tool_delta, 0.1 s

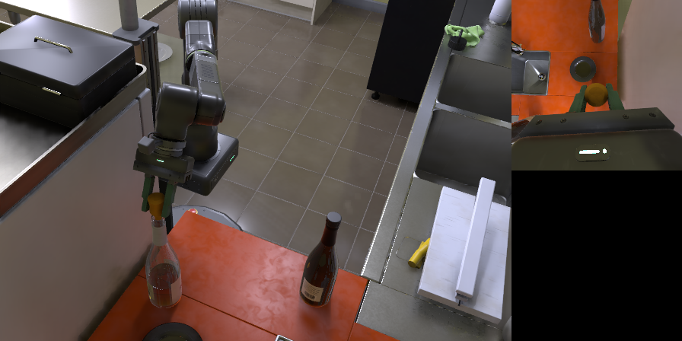R -157 778 718, -16 86 -49, -95 0 30, 34. Camera 1106, 4 68 74, 100 -7 0

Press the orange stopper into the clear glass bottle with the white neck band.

R495501508500500500491
